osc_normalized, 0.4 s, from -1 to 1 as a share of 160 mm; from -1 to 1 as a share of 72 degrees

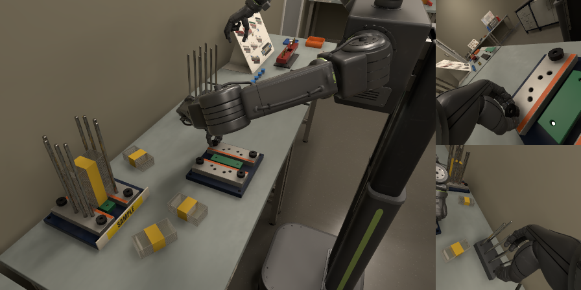R 507 -166 334, 0 0 -100, 92 40 0, 38, tips 13 14 104, 20 65 106, 5 65 105, -8 34 55, -18 33 50. L 468 117 54, 0 -1 -100, 24 97 -1, 20, tips 13 -22 104, 20 -55 105, 4 -55 105, -8 -36 47, -18 -36 43. Base. Camera 103 882 691, 33 -72 -61, -91 -42 1

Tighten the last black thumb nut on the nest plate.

[0.000, 0.000, 0.000, 0.000, 0.000, 0.000, 0.06, 0.000, 0.000, 0.000, 0.000, 0.000, 0.000, 0.000, 0.000, 0.000, 0.000, 0.000, 0.000, 0.000, 0.000, 0.000, 0.000, 0.002, 0.001, 0.000, 0.000, -0.004, 0.91, -0.011, 0.033, 0.014, -0.001, -0.022, 0.007, 0.007, -0.017, 0.007, 0.000, 0.000, 0.000, 0.000, 0.000, 0.000, 0.000, 0.000, 0.000]
